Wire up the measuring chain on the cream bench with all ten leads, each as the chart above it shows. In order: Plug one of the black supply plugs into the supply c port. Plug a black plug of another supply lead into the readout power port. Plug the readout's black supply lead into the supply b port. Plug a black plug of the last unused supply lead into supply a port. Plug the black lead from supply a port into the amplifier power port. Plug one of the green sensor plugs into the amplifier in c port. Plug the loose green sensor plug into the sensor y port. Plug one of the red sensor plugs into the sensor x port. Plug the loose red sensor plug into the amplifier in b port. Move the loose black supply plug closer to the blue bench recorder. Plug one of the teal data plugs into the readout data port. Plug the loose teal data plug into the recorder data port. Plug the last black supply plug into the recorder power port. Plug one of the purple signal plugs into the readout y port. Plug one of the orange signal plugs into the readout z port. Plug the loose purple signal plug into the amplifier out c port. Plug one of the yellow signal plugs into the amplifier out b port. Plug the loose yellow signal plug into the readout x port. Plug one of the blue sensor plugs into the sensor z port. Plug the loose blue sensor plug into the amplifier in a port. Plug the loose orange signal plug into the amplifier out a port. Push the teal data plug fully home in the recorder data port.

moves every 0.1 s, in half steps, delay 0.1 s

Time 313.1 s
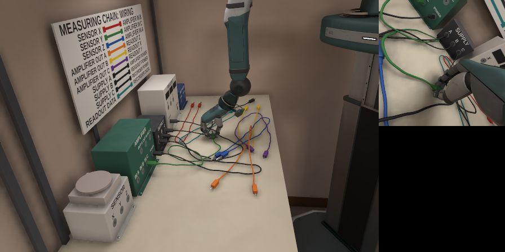C526 R510637505502599514401500512008t514534624i522555625m510557624e544496496

R499500496
hold
hold
R501482498
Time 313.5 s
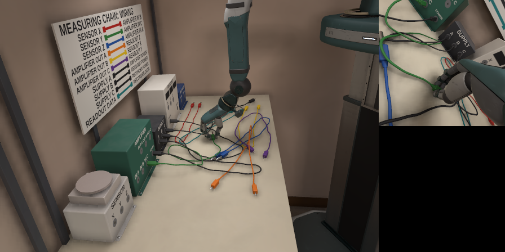C526 R510637504502599514401500512007t515534624i524556625m508557625e544496495

R504464499
R519450500
R535446502500502500500
R554454502500504500500i496484493m496481490
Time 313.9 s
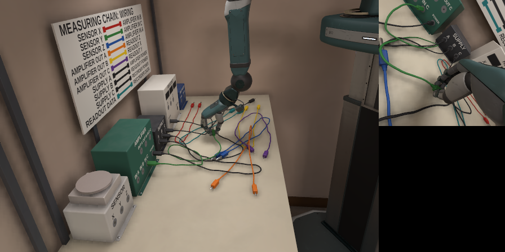C526 R513629503502599514401500512007t515534624i524556625m508557625e545486496

R567468502500506500500
R567484502500506500500
R556496502499506497500i498482491m496481489
R531502502
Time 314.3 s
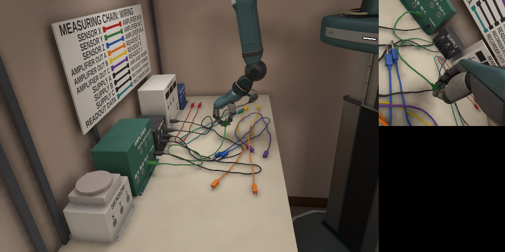C526 R527623504502599514401500516007t517534624i523557626m509556625e547482499

R510502501i496483492
Ri492487494
Rt504532486i492486495m498485493
Rt503527489i494486495m499487494
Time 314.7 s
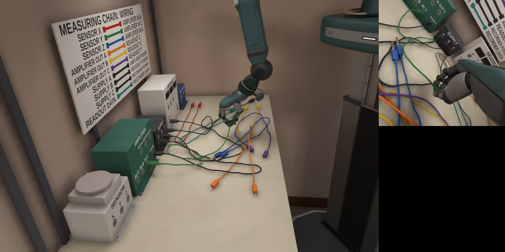C526 R529623504503599513401501517006t516535624i526557625m506556624e548482499

Ri495484494 B506500500
Rt503527489 B518500502
B533500503
B545500504
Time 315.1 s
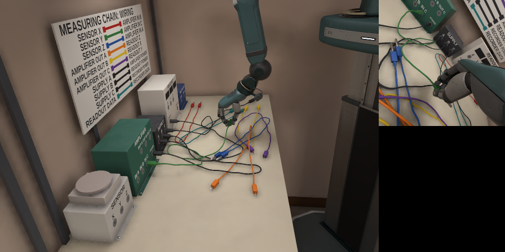C526 R525623502503599513401500517007t516535624i525557626m507556625e540482496

B554500505
B558500506
B557500506
B552500505
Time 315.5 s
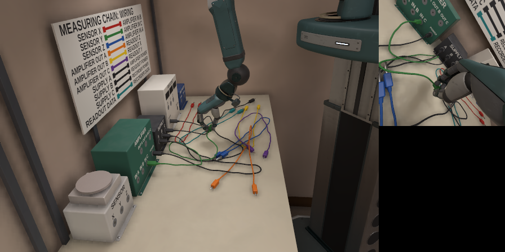C526 R501623492503599513401501515007t516535624i525557626m507556625e517482487

B544500504
B533500503
B518500502
hold
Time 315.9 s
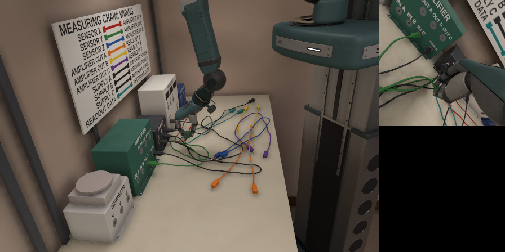C526 R485623485503599514401501514007t516535624i525557626m507556625e503482481

hold
hold
hold
hold
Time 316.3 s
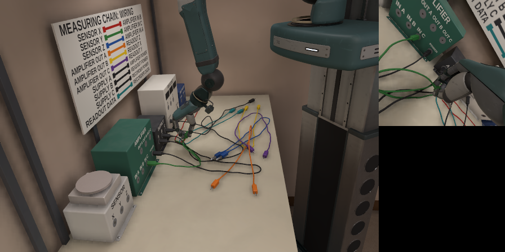C526 R485623485503599513401501514007t516535624i525557626m507556625e503482481

hold
hold
R498480476501490496500
R496458449505478493500
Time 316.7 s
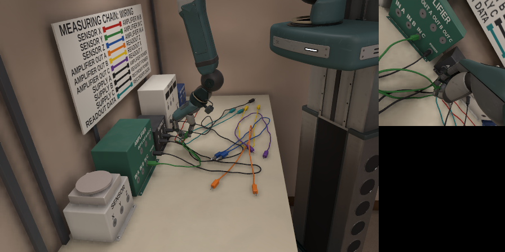C526 R485623485503599513401501514007t516535624i525557626m507556625e503482481

R495436428506466489500
R495424411508458486500t503531486i496483493m499485493
R493424399508454484500t503534483i495481491m498483491
R489430393508450484500t504538481i494479491m497481490
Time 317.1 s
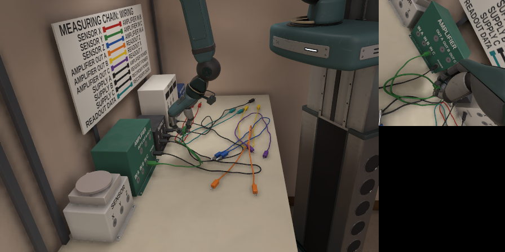C526 R484608468507598520401510486006t516535624i525557626m509556625e507463463

R487446386510448485500
R485466381510446485500
R481484375510444485500t505536481i494489495m496478488
R478496372512444485500
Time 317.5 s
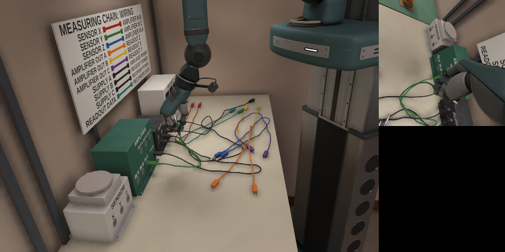C526 R481598445508595531416523451000t516539623i524544622m507560628e513454445

R478508372512446485500m497475486
R480520373511448487500
R478538378511452489500t506535481i497490494
R475554386511456489500
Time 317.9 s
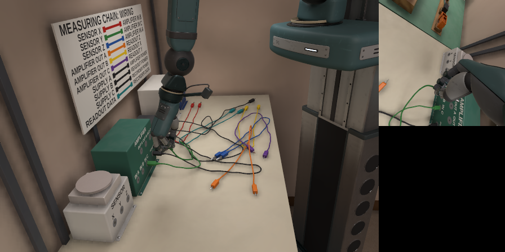C526 R476601419502590543445537425000t514540623i522546623m506560628e513460428

R472566393511460489500
R470570403510464491500
R469568422507472494500
R468564443505482498500
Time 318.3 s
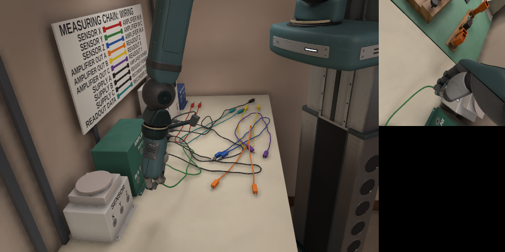C526 R469615398496587550472547416000t513540623i522546622m506561628e510479415

R467556468503492499500
R466548489
R470536499
R476526502499502502500
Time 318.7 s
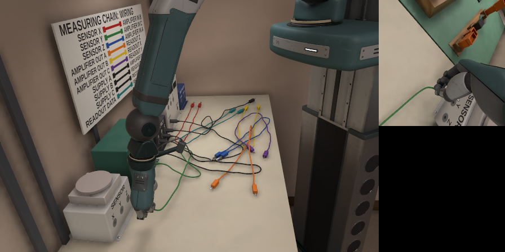C526 R462627393495586551477549416000t513540623i522546622m506561628e507493414

R487514501
Rt507531485i498491496m498475487
Rt506525489i499494497m499478489
Rm498478489
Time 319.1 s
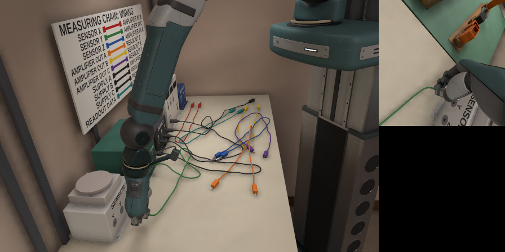C526 R459629393495586551477549416000t513540623i522545622m507561628e507495414

hold
Ri498494497
hold
hold
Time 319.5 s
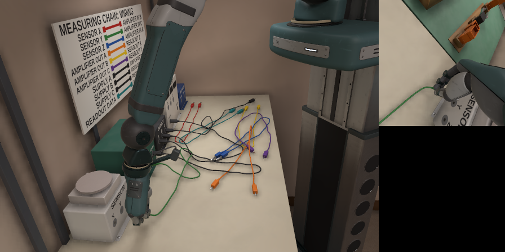C526 R459629393495586551477549416000t515539624i523546623m510561628e507495414

hold
R511500498
R526500495500498500500
R535500492500496500500
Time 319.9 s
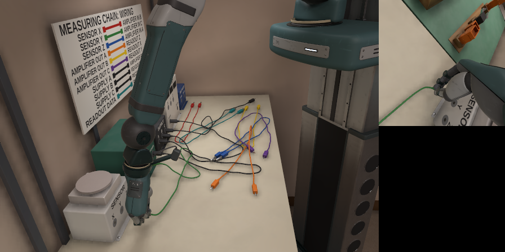C526 R461629393495586551477549416000t515539624i523546623m510561628e507494413

R541500492500494500500
R539500493500494500500
R529498496500496500500
R516500497
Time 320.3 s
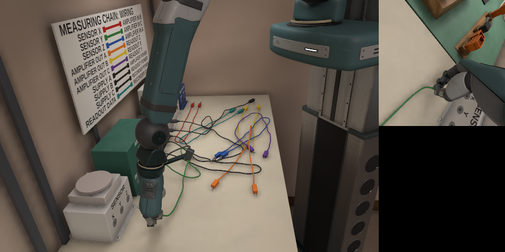C526 R469629391492586551480548415000t515539624i523546623m510561628e509491411

hold
hold
hold
hold
hold
